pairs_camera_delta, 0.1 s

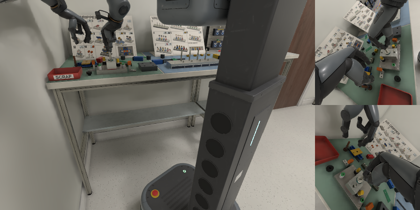R -241 -281 796, -7 84 54, -60 -46 65, 0, tips 16 39 123, 24 48 123, 6 58 125, -14 43 56. L -363 -310 765, -1 88 48, -53 40 -75, 36, tips 16 -21 124, 26 -73 124, 6 -73 125, -13 -40 67. Base. Camera 1104, 1 -88 -48

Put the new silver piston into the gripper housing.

R: position x=+1 y=+1 z=+1 thumb thumb_x=+2 thumb_y=+12 thumb_z=-4 index index_x=+0 index_y=-4 index_z=-2 middle middle_x=+0 middle_y=-8 middle_z=-4 ring ring_x=+0 ring_y=+0 ring_z=+0 | L: position x=+0 y=+0 z=+0 grip=-1 thumb thumb_x=+0 thumb_y=+0 thumb_z=+0 index index_x=+0 index_y=+0 index_z=+0 ring ring_x=+0 ring_y=+0 ring_z=+0 | base forward=+0 left=+0 turn_left=+0.0
